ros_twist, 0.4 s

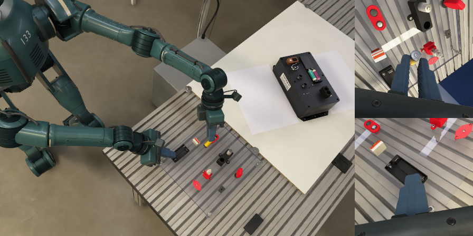R 644 206 28, 51 56 -66, 74 -68 0, 0. L 699 324 107, 40 -23 -89, 72 -53 46, 13. Camera 854 -100 1006, -27 38 -88, 69 72 10

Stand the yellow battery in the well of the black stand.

right_twist: {linear: {x: 0.000, y: 0.000, z: 0.000}, angular: {x: 0.00, y: 0.00, z: 0.00}}
right_gripper: {position: 0.000}
left_twist: {linear: {x: 0.111, y: 0.020, z: -0.013}, angular: {x: 0.70, y: -0.55, z: -0.46}}
left_gripper: {position: 0.000}
